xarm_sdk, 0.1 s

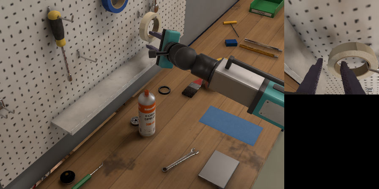R 898 -93 1230, 82 -49 -28, 5 -43 90, 42. Camera 290 807 1890, 45 -61 -65, -82 -58 -2
arm.set_servo_cartesian([897.6, -93.5, 1230.4, 107.1, -19.0, 53.3])
arm.set_gripper_position(279)

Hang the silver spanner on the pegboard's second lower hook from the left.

arm.set_servo_cartesian([863.8, -87.5, 1224.9, 110.5, -18.7, 53.7])
arm.set_gripper_position(252)
